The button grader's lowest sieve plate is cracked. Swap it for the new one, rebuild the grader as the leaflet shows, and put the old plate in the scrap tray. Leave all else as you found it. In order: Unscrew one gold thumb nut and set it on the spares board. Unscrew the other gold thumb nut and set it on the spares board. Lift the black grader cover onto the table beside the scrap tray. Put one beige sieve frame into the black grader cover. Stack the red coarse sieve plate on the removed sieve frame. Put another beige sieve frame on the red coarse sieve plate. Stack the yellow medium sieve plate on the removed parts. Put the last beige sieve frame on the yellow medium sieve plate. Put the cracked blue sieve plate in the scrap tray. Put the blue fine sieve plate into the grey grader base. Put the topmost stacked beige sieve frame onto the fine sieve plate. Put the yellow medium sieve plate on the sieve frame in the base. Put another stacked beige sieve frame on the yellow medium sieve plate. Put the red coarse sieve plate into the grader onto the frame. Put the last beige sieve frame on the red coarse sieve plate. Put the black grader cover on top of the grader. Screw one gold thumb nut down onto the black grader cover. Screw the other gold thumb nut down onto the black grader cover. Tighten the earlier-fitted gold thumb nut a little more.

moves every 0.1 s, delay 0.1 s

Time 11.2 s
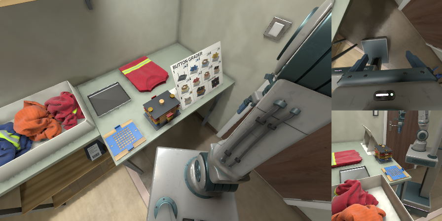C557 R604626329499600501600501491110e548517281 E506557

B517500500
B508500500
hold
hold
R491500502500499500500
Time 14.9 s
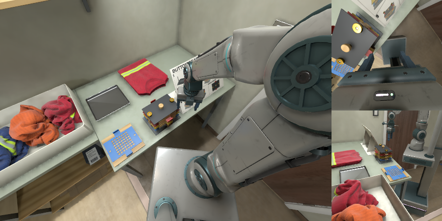C557 R527631340500600502599500485076e540516274 E506557

R484502500500518500500
R484503500500519500500
R484503500500519500497
R484503499500518500507
R484502499500518501500
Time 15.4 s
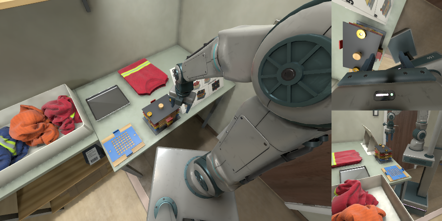C557 R518632339501600501588500453069e537516276 E506557

R484502499500518501500
R484502500500518500496
R484502499500518500500
R484502499500518500500
R484502499500518500500
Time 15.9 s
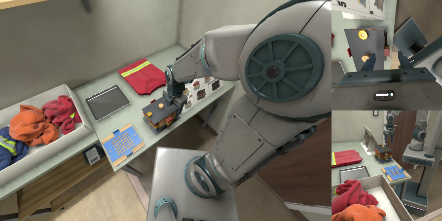C557 R510633339501600501568500427065e535517278 E506557

R483502499500518500496
R484502498500519500500
R484502497500519501500
R484502498501518501500
R484502499501518500496
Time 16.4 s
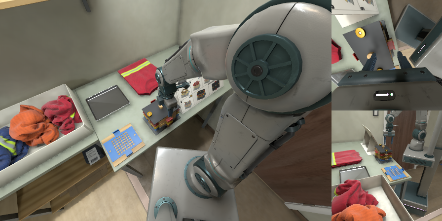C557 R501635338501600501540500408061e532517281 E506557

R484503499500518500500
R484503499500518500500
R485502500500518500500
R485501500500518500496
R485502500500518501500
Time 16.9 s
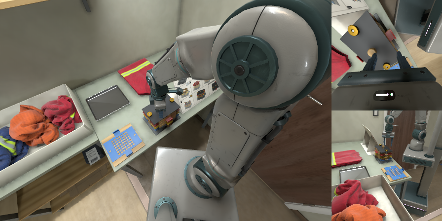C557 R492636338502600501509501400057e528518283 E506557

R484503500500518501500
R483502500500518500500
R483502500500518500497
R485503499500518500507e488503501
R487502499500517500500
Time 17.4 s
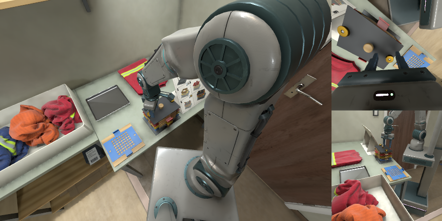C557 R484637338502600500476501403050e523519285 E506557

R488502499500514500500
R490502500500512500500
R493501500500510501500
R494500500500507501503
hold
